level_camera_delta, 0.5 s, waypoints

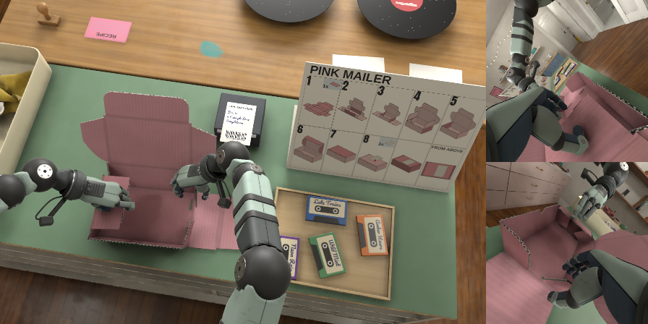R -117 1045 349, -2 99 -17, -99 1 17, 45, tips 13 11 104, 18 67 105, 4 69 105, -10 68 102. L -278 1013 304, 22 97 -2, -97 22 10, 25, tips 18 -11 91, 14 -61 92, 5 -36 62, -8 -34 56. Base. Camera 1100, 1 92 38, 100 -1 0

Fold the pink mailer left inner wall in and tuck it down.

R500502500499500500490t500506500i500495500m500494500r500495500 L498503500499500500502t501503500i500500500m500500500r501500500 B500500500
